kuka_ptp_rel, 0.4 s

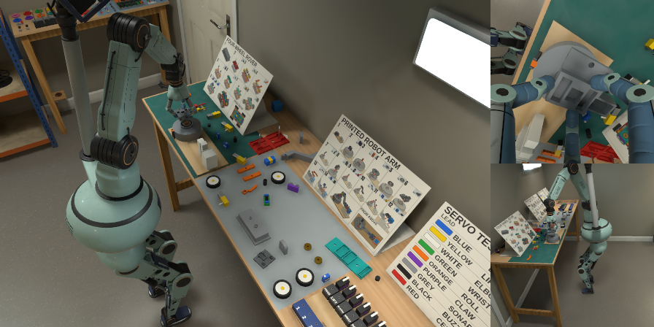R joints -42 16 118 -11 38 48, 312 278 967, 5 1 -100, 100 3 5, 49, tips 0 -32 146, 28 16 146, -29 17 146. Torso joints 278. Base. Camera -110 -1071 2008, 34 63 -70, 88 -48 -1

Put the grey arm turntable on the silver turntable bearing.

PTP_REL {A1 2.34, A2 0.36, A3 2.22, A4 -0.03, A5 -2.53, A6 -0.50}
GRIP(34.8)
